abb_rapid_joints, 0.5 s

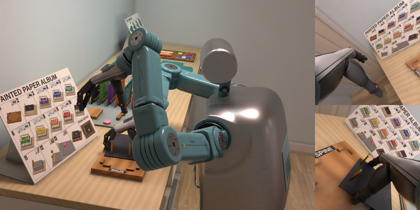R joints 116 -3 -92 106 60 -88 96, 457 120 35, 3 1 -100, 97 25 3, 96, tips 15 -17 121, 21 107 124, 4 108 124. L joints 169 74 -92 114 98 -115 53, 392 388 303, 0 0 -100, -95 -31 0, 96, tips 15 12 123, 21 -106 124, 4 -106 125. Torso joints 154. Base. Camera -115 1300 717, 33 -87 -35, -92 -38 9
T_ROB_R: MoveAbsJ [115.7,-3.3,-92.2,105.7,60.0,-88.4,96.3], vmax, fine, tool0;
T_ROB_R: g_MoveTo 96.0;
T_ROB_R: Set_thumb [14.9,-16.6,121.1];
T_ROB_R: Set_index [21.1,106.5,123.8];
T_ROB_R: Set_middle [4.0,107.6,124.4];
T_ROB_L: MoveAbsJ [168.6,74.5,-92.1,113.6,97.7,-115.5,52.7], vmax, fine, tool0;
T_ROB_L: g_MoveTo 96.0;
T_ROB_L: Set_thumb [15.2,12.0,123.1];
T_ROB_L: Set_index [21.2,-105.7,124.2];
T_ROB_L: Set_middle [4.1,-106.2,125.3];
Set_torso [154.0];
Set_base [0.0,0.0,0.0];

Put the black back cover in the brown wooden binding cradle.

T_ROB_R: MoveAbsJ [115.6,-5.2,-92.1,105.1,60.3,-89.4,97.6], vmax, fine, tool0;
T_ROB_R: g_MoveTo 93.5;
T_ROB_R: Set_thumb [15.1,3.5,125.5];
T_ROB_R: Set_index [20.9,95.8,126.0];
T_ROB_R: Set_middle [4.0,102.5,125.0];
